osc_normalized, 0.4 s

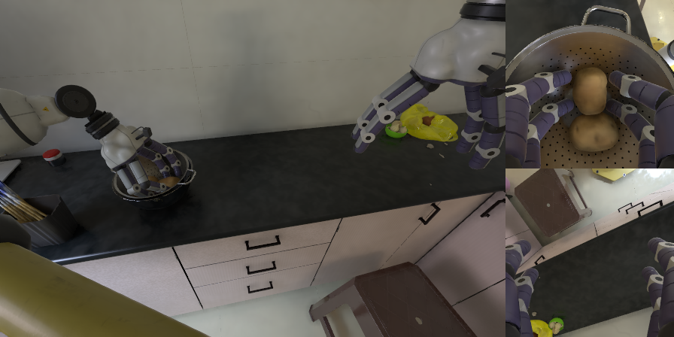R 649 -187 1181, 0 0 -100, -9 100 0, 202, tips 29 -117 235, 29 116 235, -29 116 235, -29 -116 235. L 547 497 925, 13 -48 -87, -97 -26 0, 65, tips 29 46 234, 29 -45 234, -29 -43 234, -29 44 234. Camera 150 28 1454, 71 25 -66, 34 -94 0

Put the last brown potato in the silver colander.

[0.000, 0.000, 0.000, 0.000, 0.000, 0.000, -1.00, 0.000, 0.000, 0.000, 0.000, 0.000, 0.000, 0.000, 0.000, 0.000, 0.000, 0.000, 0.000, 0.000, 0.019, 0.102, 0.000, 0.000, 0.000, 0.35, 0.000, 0.000, 0.000, 0.000, 0.000, 0.000, 0.000, 0.011, 0.001, 0.000, -0.010, 0.000]
